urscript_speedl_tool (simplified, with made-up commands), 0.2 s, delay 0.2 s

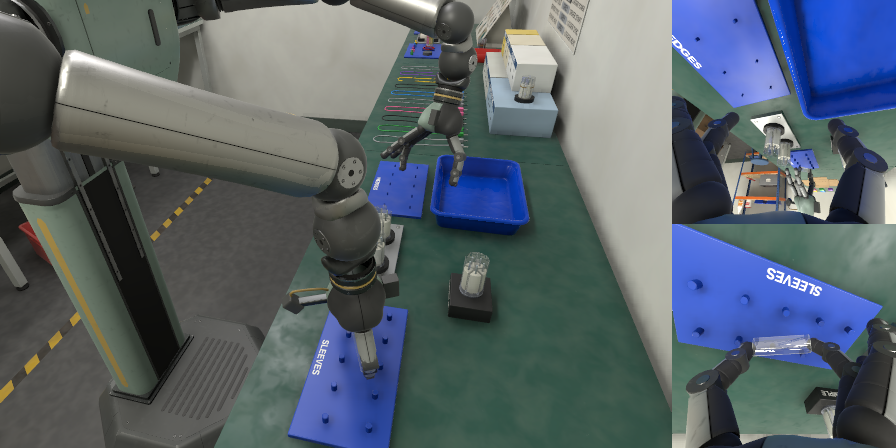R 24 516 417, 9 99 10, -17 -8 98, 60, tips 0 -43 145, 23 92 137, 0 34 146, -23 92 137. L 191 462 845, -23 93 -30, 80 0 -60, 105, tips 0 62 145, 23 -102 129, 0 -61 147, -23 -102 129. Base. Camera 568, -2 58 81, 100 3 0

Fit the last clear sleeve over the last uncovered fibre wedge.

right: speedl(in_tool([0.004, 0.007, -0.003, -0.10, 0.05, -0.67]), a=5)
right: rq_move(164)
right: set_thumb([0.000, 0.000, 0.000])
right: set_index([0.000, 0.000, 0.000])
right: set_middle([0.000, 0.000, 0.000])
right: set_ring([0.000, 0.000, 0.000])
left: speedl(in_tool([0.000, 0.000, 0.000, 0.00, 0.00, 0.00]), a=5)
left: rq_move(41)
left: set_thumb([0.000, 0.000, 0.000])
left: set_index([0.000, 0.000, 0.000])
left: set_middle([0.000, 0.000, 0.000])
left: set_ring([0.000, 0.000, 0.000])
set_base([0.000, 0.000, 0.00])
